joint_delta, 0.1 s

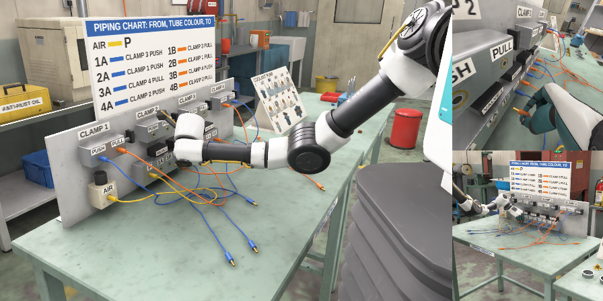R joints 28 24 60 -22 -79 120, 500 -576 60, 39 -20 -90, -48 -88 -1, 0, tips 16 36 124, 16 58 125, 7 45 63, -10 43 56, -22 42 51. Torso joints 389. Base. Camera 394 428 528, -3 -92 -38, -100 3 1

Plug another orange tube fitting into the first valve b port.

Rt502511496i501489496m500500500r500500500l500500500 B500500500
